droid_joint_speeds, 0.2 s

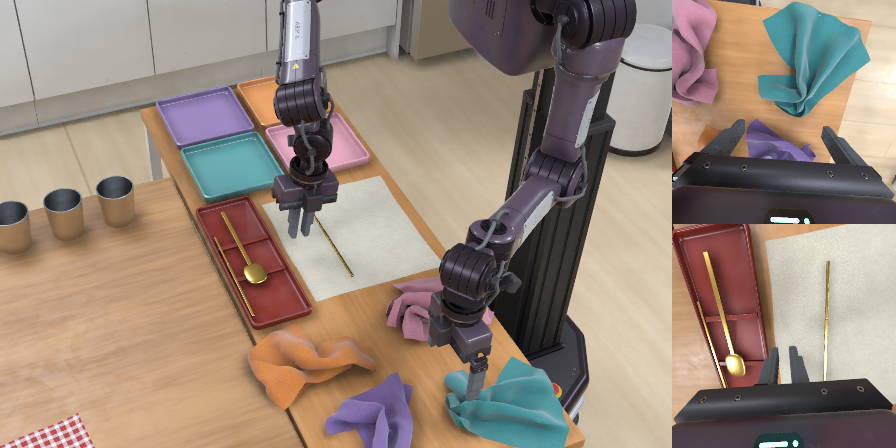R joints 68 10 -100 74 -67 -24 64, 468 1 56, 13 -1 -99, -99 2 -13, 14. L joints 2 1 34 102 1 -104 -35, 392 442 109, 0 0 -100, 0 100 0, 110. Torso joints 790. Base. Camera 1023 1300 1339, -33 -67 -67, -91 42 3

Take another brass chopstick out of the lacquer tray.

[0.07, -0.12, -0.04, -0.41, 0.28, -0.07, -0.34, 0.88, 0.00, 0.00, 0.00, 0.00, 0.00, 0.00, 0.00, 0.00, 0.000, 0.000, 0.000, 0.00]
